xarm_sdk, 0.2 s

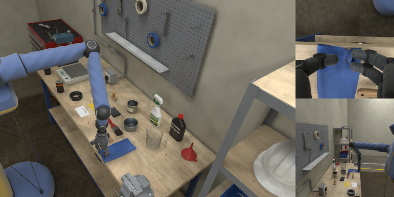R 517 -622 32, 0 -1 -100, 3 100 -1, 25, tips 0 -25 159, 15 23 160, -15 23 160. Camera 32 -1517 1298, 54 58 -61, 78 -62 10
arm.set_servo_cartesian([516.6, -621.7, 32.2, -179.6, 0.1, 178.2])
arm.set_gripper_position(139)
arm.move_thumb(0.0, -24.6, 158.6)
arm.move_index(15.2, 22.8, 160.2)
arm.move_middle(-15.2, 22.9, 159.9)

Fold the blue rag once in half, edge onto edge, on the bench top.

arm.set_servo_cartesian([520.2, -627.8, 49.6, -179.7, 0.0, 178.2])
arm.move_thumb(0.0, -24.5, 158.6)
arm.move_index(15.2, 23.8, 159.5)
arm.move_middle(-15.2, 22.9, 160.0)
